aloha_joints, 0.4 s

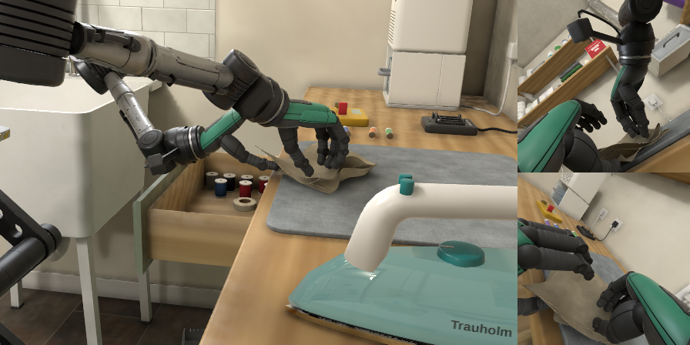R joints 91 14 -102 85 -147 32 -115, 577 150 211, 27 25 -93, 69 62 37, 16, tips 15 31 125, 21 62 126, 4 63 125, -12 63 122, -27 65 109. L joints 19 57 -56 116 -79 -62 120, 516 198 223, 94 -2 -34, -34 0 -94, 57, tips 15 -11 124, 21 -83 126, 4 -83 125, -12 -84 122, -27 -86 109. Torso joints 243. Camera 607 -720 471, -13 94 -31, 99 15 3
[0.338, 1.001, -0.983, 2.031, -1.382, -1.082, 2.092, 0.60, 0.015, -0.011, 0.124, 0.021, -0.083, 0.126, 0.004, -0.083, 0.125, -0.012, -0.084, 0.122, -0.027, -0.086, 0.109, 1.593, 0.252, -1.785, 1.483, -2.568, 0.562, -2.016, 0.17, 0.015, 0.031, 0.125, 0.021, 0.062, 0.126, 0.004, 0.063, 0.125, -0.012, 0.063, 0.122, -0.027, 0.065, 0.109, 0.243]

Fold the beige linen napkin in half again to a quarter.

[0.339, 0.999, -0.982, 2.030, -1.381, -1.081, 2.090, 0.60, 0.015, -0.011, 0.124, 0.021, -0.083, 0.126, 0.004, -0.084, 0.125, -0.012, -0.084, 0.122, -0.027, -0.086, 0.109, 1.578, 0.249, -1.785, 1.475, -2.588, 0.558, -2.009, 0.17, 0.015, 0.031, 0.125, 0.021, 0.063, 0.126, 0.004, 0.063, 0.125, -0.012, 0.063, 0.122, -0.027, 0.065, 0.109, 0.243]
